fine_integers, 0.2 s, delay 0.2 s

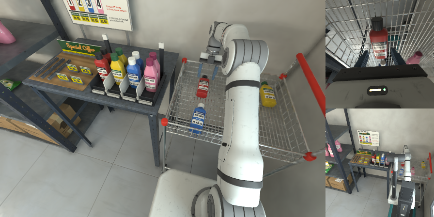R 669 107 883, -37 1 -93, -2 -100 0, 67. Base. Camera -4 170 1413, 59 16 -79, 27 -96 0
66907,10680,88293,-30774,274,5944,6652,0,0,0

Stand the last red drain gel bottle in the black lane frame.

66881,10672,83198,-30777,274,5926,6652,-7,8,-1
